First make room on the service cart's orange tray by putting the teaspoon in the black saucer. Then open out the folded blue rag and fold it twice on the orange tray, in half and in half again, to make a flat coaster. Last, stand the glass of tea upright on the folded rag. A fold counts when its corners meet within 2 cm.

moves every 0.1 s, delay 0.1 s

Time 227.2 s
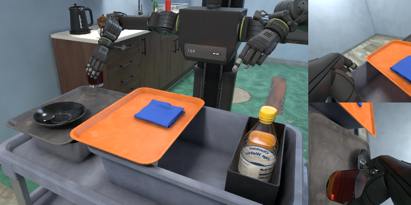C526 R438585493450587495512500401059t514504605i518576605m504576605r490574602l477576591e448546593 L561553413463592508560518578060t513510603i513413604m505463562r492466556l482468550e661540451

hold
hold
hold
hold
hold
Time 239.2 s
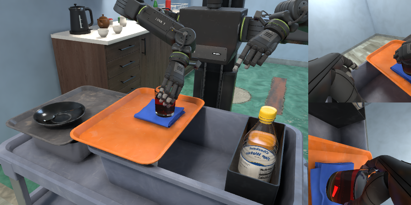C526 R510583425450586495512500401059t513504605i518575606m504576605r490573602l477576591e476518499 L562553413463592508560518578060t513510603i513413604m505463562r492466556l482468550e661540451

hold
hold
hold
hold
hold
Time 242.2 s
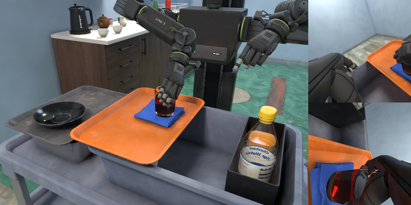C526 R510583425450586495512500401060t513503605i518576606m504576605r490573602l477578591e476518499 L562553413463592508560518578060t513510603i513413604m505463562r492466556l482468550e661540451

Rt500499500i500501500m500502500r500502500l500501499
Rt500499500i500502500m500502500r500502500l500502499
Rr500502500
Rt500497500i500503500m500503500r500503500
Rt500491499i500506500m500509500r500510500l500506497
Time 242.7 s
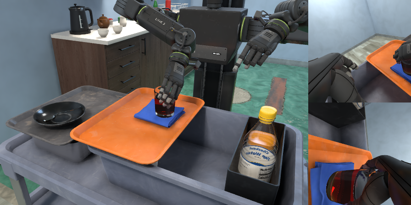C526 R510583425450586495512500401066t513500605i518579605m504579605r490577602l477580590e476518499 L562553413463592508560518578060t513510603i513413604m505463562r492466556l482468550e661540451

Rt499490499i500507500m500510500r500513500l500507496
Ri500507499l500506497
Rt500497499r500505500l500502499
Rm499501500
Rl500501500
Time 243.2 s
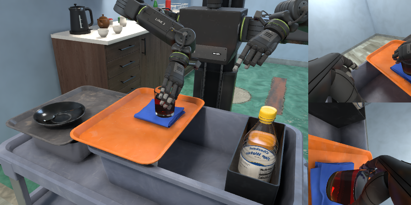C526 R510583425450586495512500401081t513491604i518588605m504589605r490590602l477587586e476518499 L562553413463592508560518578060t513510603i513413604m505463562r492466556l482468550e661540451

Rt500499500i499501500
hold
hold
hold
hold
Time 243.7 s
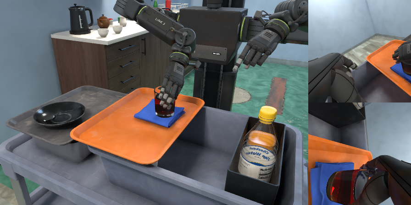C526 R510583425450586495512500401081t513490603i517588605m503589605r490590602l476588586e476518499 L562553413463592508560518578060t513510603i513413604m505463562r492466556l482468550e661540451

hold
hold
hold
hold
hold
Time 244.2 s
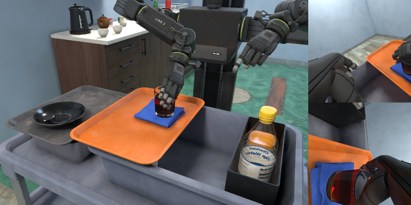C526 R510583425450586495512500401081t513490603i517588605m503589605r490590602l476588586e476518499 L562553413463592508560518578060t513510603i513413604m505463562r492466556l482468550e661540451

hold
R500497502
R500489502
R500479502
R500471502
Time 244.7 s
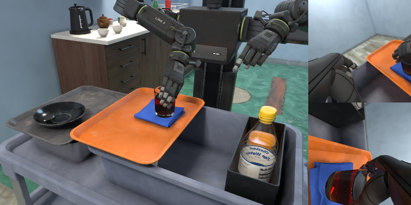C526 R510582425450586495512500401081t513490603i517588605m503589605r490590602l476588586e476518499 L562553413463592508560518578060t513510603i513413604m505463562r492466556l482468550e661540451

R499465502
R499462502
R496462504e500480511
R491463509e500471518
R485465515e495470524
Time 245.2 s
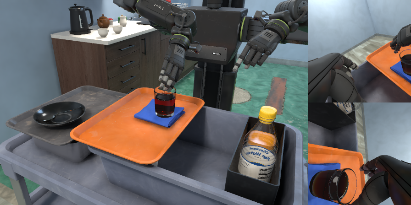C526 R509567426450586494512500401081t513490603i517588605m503589605r490590602l476588586e475509504 L562553413463592508560518578060t513510603i513413604m505463562r492466556l482468550e661540451

R478467522e487475529
R474469526e480483532
R471472528e477488534
R471474527e478491533
R476479523e482493528
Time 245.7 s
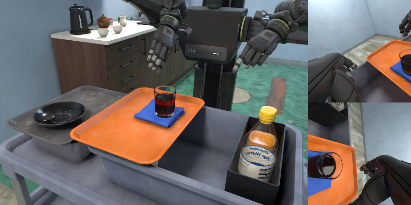C526 R499555435450586494512500401081t513490603i517588605m503589605r490590602l476588586e468502516 L562553413463592508561518578060t513510603i513413604m505463562r492466556l482468550e661540451

R482484518
R490490511
hold
hold
hold
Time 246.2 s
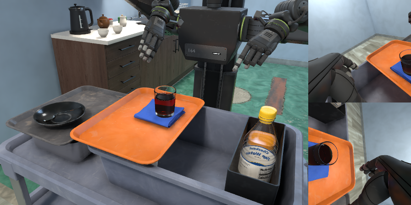C526 R495551439450586494512500401081t513490603i517588605m503589605r490590602l476588586e465500522 L562553413463592508560518578060t513510603i513413604m505463562r492466556l482468550e661540451

hold
hold
hold
hold
hold
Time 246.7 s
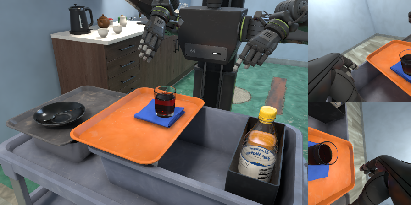C526 R495551439450586495512500401081t513490603i517588605m503589605r490590602l476588586e465500522 L562553413463592508560518578060t513510603i513413604m505463562r492466556l482468550e661540451

hold
hold
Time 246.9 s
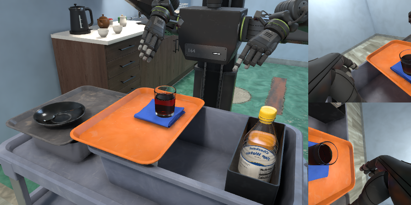C526 R495551439450586495512500401081t513490603i517588605m503589605r490590602l476588586e465500522 L562553413463592508560518578060t513510603i513413604m505463562r492466556l482468550e661540451

hold
hold
hold
hold
hold
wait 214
done
